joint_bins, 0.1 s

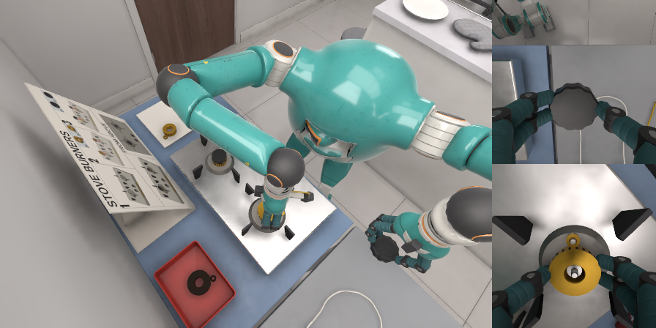R joints 132 52 -76 107 107 -91 57, 447 -36 87, 0 0 -100, 88 47 0, 49, tips 0 -33 145, 12 32 146, -12 33 147. L joints 154 88 -95 121 -59 95 133, 406 228 166, 0 0 -100, 35 94 0, 45, tips 0 33 146, 12 -29 146, -12 -30 146. Torso joints 329. Base. Camera 674 5 721, -43 -23 -88, -54 84 4

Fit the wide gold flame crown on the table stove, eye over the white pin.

127 128 128 129 127 129 128 68 128 128 128 128 128 128 128 128 128 128 128 128 128 128 128 128 62 128 128 128 128 128 128 128 128 128 128 128 128 128
